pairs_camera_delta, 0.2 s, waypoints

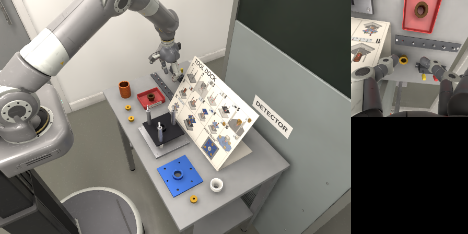R -27 -210 1284, 4 64 77, -57 -62 55, 46, tips 0 -36 175, 30 124 157, 0 34 178, -30 125 157. Base. Camera 1792, -1 -66 -75

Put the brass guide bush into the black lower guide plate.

position x=+17 y=-3 z=+6 rotation rx=+1.3 ry=+15.9 rz=+13.3 grip=+1 thumb thumb_x=+0 thumb_y=+0 thumb_z=+0 index index_x=+0 index_y=+0 index_z=+0 middle middle_x=+0 middle_y=+1 middle_z=+0 ring ring_x=+0 ring_y=+0 ring_z=+0 | base forward=+0 left=+0 turn_left=+0.0
